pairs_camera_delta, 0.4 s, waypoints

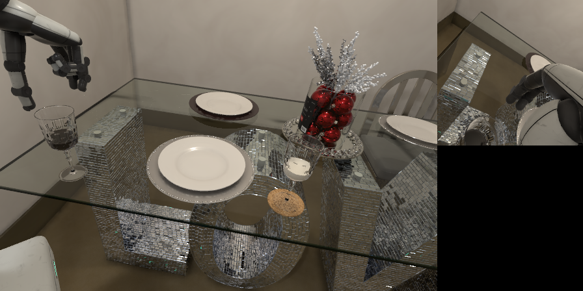R -376 -126 556, -8 83 55, 32 -50 80, 108, tips 21 1 177, 34 131 178, 9 131 178, -14 57 94, -30 55 85. Camera 1251, 9 -83 -55

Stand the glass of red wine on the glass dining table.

position x=-19 y=+40 z=+25 rotation rx=-0.3 ry=-0.6 rz=+0.6 grip=-1 thumb thumb_x=+0 thumb_y=-1 thumb_z=+0 index index_x=+0 index_y=+0 index_z=+0 middle middle_x=+0 middle_y=+0 middle_z=+0 ring ring_x=+0 ring_y=+0 ring_z=+0 little little_x=+0 little_y=+0 little_z=+0
